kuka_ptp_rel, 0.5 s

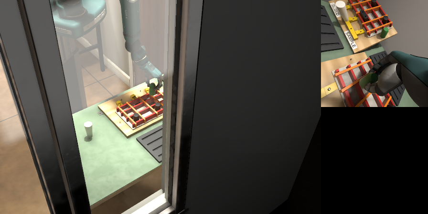R joints 6 53 125 -31 -2, 500 -35 111, -7 -2 -100, 99 -8 -7, 24, tips 15 25 124, 24 64 126, 7 65 125. Torso joints 838. Base. Camera 1104 -1374 1257, -29 69 -66, 92 39 1

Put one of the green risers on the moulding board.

PTP_REL {A1 -7.93, A2 7.58, A3 -13.99, A4 5.76, A5 0.28}
GRIP(9.3)
